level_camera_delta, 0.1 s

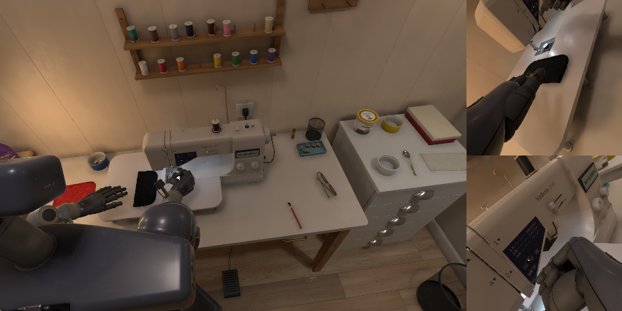R -254 840 627, -44 32 84, 89 1 46, 0, tips 21 44 80, 17 48 124, 6 44 74, -10 40 66, -22 38 60. L -527 907 476, 5 99 15, -61 15 -78, 29, tips 56 -104 74, 27 -144 97, 4 -153 101, -18 -145 98, -40 -123 85. Base. Camera 1749, -3 77 64, 100 4 0

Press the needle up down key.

R499504494493502497500t500500500i500500500m500500500r500500500l500500500 L500500500500500500499t500500500i500501501m500500500r500500500l500500500 B500500500
